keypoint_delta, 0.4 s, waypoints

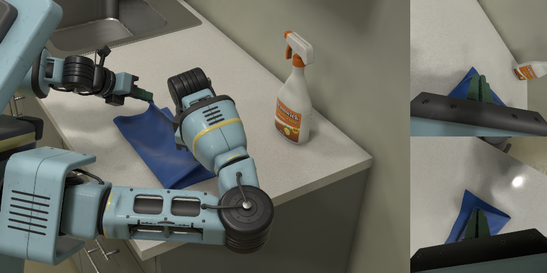R 0 931 1127, 10 98 19, -33 21 -92, 3. L -135 939 1368, 71 57 41, 70 -50 -51, 4. Camera 1007, 1 61 79, 100 -1 0

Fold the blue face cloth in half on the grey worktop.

R504535493529482533529493527 L511537509516479496513489499
